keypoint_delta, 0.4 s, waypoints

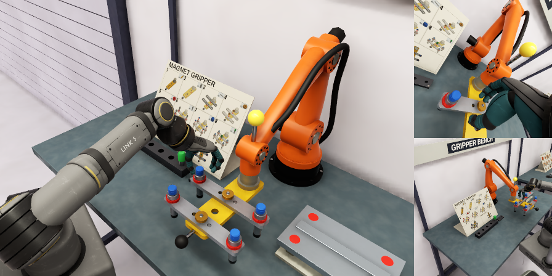R -4 551 614, 1 100 0, 95 -1 30, 38, tips 13 14 104, 18 65 105, 4 65 105. Base. Camera 782, 1 60 80, 100 -1 0

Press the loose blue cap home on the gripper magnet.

R568503438494501504505501496t500500500i500500500m500499499 B500500500
